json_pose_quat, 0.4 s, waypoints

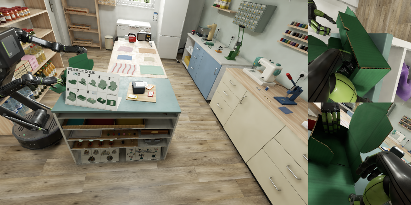R 444 -203 920, 28 33 -90, 80 44 41, 41, tips 15 18 125, 21 75 125, 4 75 125, -12 76 122, -28 78 109. L 594 98 896, 37 -26 -89, 59 81 1, 73, tips 15 0 125, 24 -89 127, 4 -87 126, -13 -86 123, -29 -90 109. Base. Camera 1001 -1382 1701, 21 75 -63, 98 -17 12
{"right": {"position": [0.444, -0.203, 0.920], "rotation": [0.042, 0.481, 0.849, 0.216], "gripper": 0.041, "thumb": [0.015, 0.018, 0.125], "index": [0.021, 0.075, 0.125], "middle": [0.004, 0.075, 0.125], "ring": [-0.012, 0.076, 0.122], "little": [-0.028, 0.078, 0.109]}, "left": {"position": [0.594, 0.098, 0.896], "rotation": [0.224, 0.303, 0.924, -0.068], "gripper": 0.073, "thumb": [0.015, 0.000, 0.125], "index": [0.024, -0.089, 0.127], "middle": [0.004, -0.087, 0.126], "ring": [-0.013, -0.086, 0.123], "little": [-0.029, -0.090, 0.109]}, "base": [0.000, 0.000, 0.000]}

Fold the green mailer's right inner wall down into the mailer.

{"right": {"position": [0.480, -0.230, 0.908], "rotation": [0.056, 0.505, 0.833, 0.219], "thumb": [0.015, 0.019, 0.124], "middle": [0.005, 0.075, 0.125]}, "left": {"position": [0.594, 0.093, 0.887], "rotation": [0.161, 0.250, 0.955, -0.021], "gripper": 0.096, "thumb": [0.015, 0.009, 0.124], "index": [0.022, -0.102, 0.125], "middle": [0.004, -0.102, 0.125], "ring": [-0.013, -0.102, 0.122], "little": [-0.028, -0.102, 0.104]}}
